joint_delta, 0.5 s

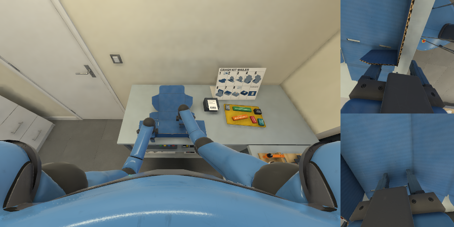R joints -15 24 54 0 -78 -76, 547 -92 15, 0 0 -100, 100 2 0, 50. L joints -13 0 90 0 -91 -76, 425 135 38, 0 0 -100, -100 -1 0, 75. Torso joints 842. Base. Head 0 58. Camera 96 1 904, 53 0 -85, 0 -100 0

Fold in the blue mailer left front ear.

R501506473503515497501 L428538456500504574495 B500500500
